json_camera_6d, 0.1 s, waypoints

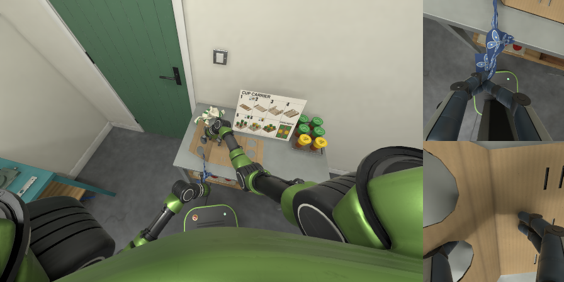R 5 8 1021, 4 49 87, 97 18 -15, 85, tips 0 -52 145, 12 50 146, -12 51 147. L -45 266 801, 1 25 97, 100 5 -2, 0, tips 0 -10 139, 12 -14 152, -12 -24 145. Base. Head -6 60. Camera 1685, 0 -50 -87
{"right": {"position": [0.005, 0.008, 1.021], "rotation": [0.230, -0.853, 0.468, 0.972, 0.179, -0.151], "gripper": 0.085, "thumb": [0.000, -0.052, 0.145], "index": [0.012, 0.050, 0.146], "middle": [-0.012, 0.051, 0.147]}, "left": {"position": [-0.045, 0.266, 0.801], "rotation": [0.049, -0.968, 0.248, 0.999, 0.046, -0.018], "gripper": 0.000, "thumb": [0.000, -0.010, 0.139], "index": [0.012, -0.014, 0.152], "middle": [-0.012, -0.024, 0.145]}, "base": [0.000, 0.000, 0.000], "head": [-0.104, 1.046]}

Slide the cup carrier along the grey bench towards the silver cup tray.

{"right": {"position": [0.007, 0.014, 1.031], "rotation": [0.237, -0.841, 0.487, 0.970, 0.175, -0.170], "gripper": 0.070, "thumb": [0.000, -0.050, 0.146], "index": [0.012, 0.049, 0.147], "middle": [-0.012, 0.043, 0.148]}, "left": {"position": [-0.045, 0.270, 0.799], "rotation": [0.057, -0.965, 0.255, 0.998, 0.053, -0.024], "gripper": 0.000, "thumb": [0.000, -0.023, 0.130], "index": [0.012, 0.022, 0.133], "middle": [-0.012, -0.024, 0.145]}, "base": [0.000, 0.000, 0.000], "head": [-0.119, 1.029]}
